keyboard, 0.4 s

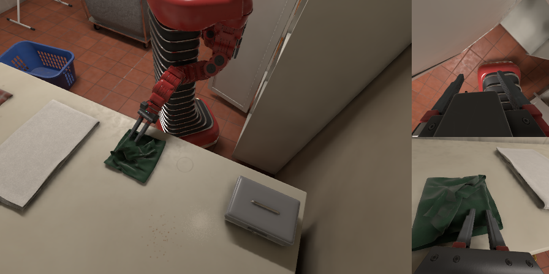R -213 833 495, -49 59 -65, -80 0 60, 25. L 335 1053 1437, 0 100 0, 38 0 -92, 80. Camera 1750, 10 84 53, 99 -12 0

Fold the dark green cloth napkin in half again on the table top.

R> f2
